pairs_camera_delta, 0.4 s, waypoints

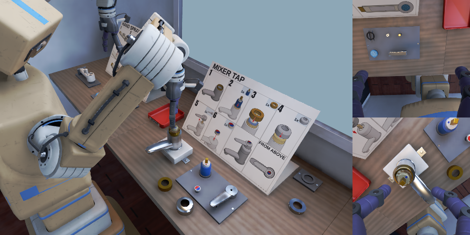R -7 -1 818, -1 79 61, -10 61 -79, 60, tips 0 -39 146, 0 38 147. L -249 -252 982, -1 79 62, 64 48 -61, 126, tips 0 75 146, 0 -74 147. Base. Camera 677, 0 -79 -62

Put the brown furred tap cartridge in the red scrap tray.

R: position x=+1 y=+6 z=+25 rotation rx=+0.1 ry=+3.8 rz=+2.7 grip=+1 thumb thumb_x=+0 thumb_y=-1 thumb_z=+0 index index_x=+0 index_y=+1 index_z=+0 | L: position x=+0 y=+0 z=+0 rotation rx=-0.1 ry=+0.1 rz=-0.1 | base forward=+0 left=+1 turn_left=+0.0
